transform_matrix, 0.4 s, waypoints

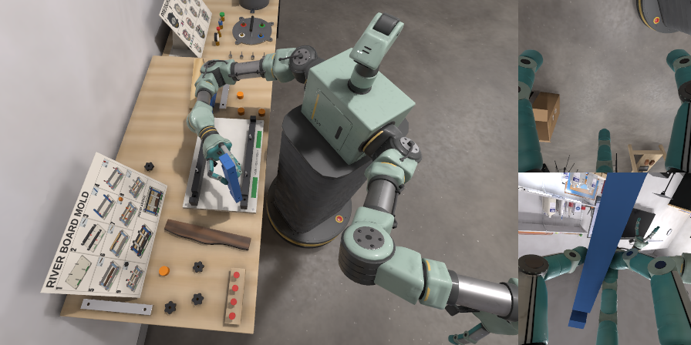R 458 -9 287, 4 100 -1, -97 4 22, 16, tips 0 -28 146, 13 5 141, 3 6 143. L 180 577 319, -8 0 -100, -2 -100 0, 142, tips 0 81 147, 70 -41 147, -70 -41 147. Base. Camera 564 320 1002, -22 -37 -90, -84 54 -1
right matrix: -0.225 -0.974 0.036 0.458 0.001 0.037 0.999 -0.009 -0.974 0.225 -0.007 0.287; gripper: 0.016; thumb: 0.000 -0.028 0.146; index: 0.013 0.005 0.141; middle: 0.003 0.006 0.143
left matrix: 0.997 -0.018 -0.082 0.180 -0.018 -1.000 -0.003 0.577 -0.082 0.004 -0.997 0.319; gripper: 0.142; thumb: 0.000 0.081 0.147; index: 0.070 -0.041 0.147; middle: -0.070 -0.041 0.147
base: 0.000 0.000 0.000

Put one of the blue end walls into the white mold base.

right matrix: -0.224 -0.974 0.036 0.458 0.002 0.037 0.999 -0.009 -0.975 0.224 -0.006 0.287; gripper: 0.019; thumb: 0.001 0.004 0.129; index: -0.012 -0.007 0.122; middle: 0.024 -0.023 0.113
left matrix: 0.931 -0.073 -0.358 0.158 -0.080 -0.997 -0.005 0.562 -0.356 0.033 -0.934 0.341; gripper: 0.136; thumb: 0.000 0.076 0.147; index: 0.064 -0.037 0.148; middle: -0.064 -0.037 0.148
